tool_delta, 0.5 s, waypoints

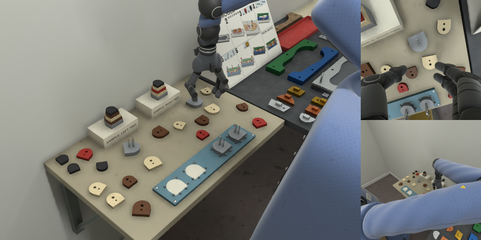R 103 876 1243, 2 100 0, 92 -1 39, 65, tips 0 -45 177, 15 43 178, -15 43 178. Base. Camera 967, 1 63 78, 100 -1 0

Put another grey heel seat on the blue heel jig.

R561485504500502456501t500500500i500500500m500499500 B500500500
